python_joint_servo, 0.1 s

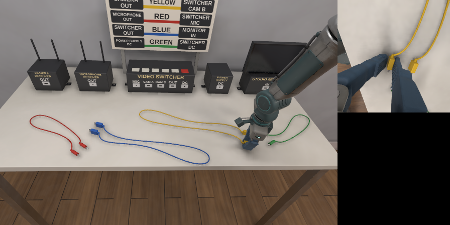R joints -29 48 111 -15 14 132, 502 247 14, 14 1 -99, 99 3 14, 17. Torso joints 232. Base. Camera -98 423 637, 71 19 -68, 30 -95 5
arm.servo_j([-0.512, 0.845, 1.937, -0.266, 0.241, 2.312])
arm.gripper.move(0.017)
torso.move(0.232)
base.move(0.000, 0.000, 0.000)

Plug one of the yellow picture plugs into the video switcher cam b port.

arm.servo_j([-0.513, 0.847, 1.935, -0.269, 0.239, 2.315])
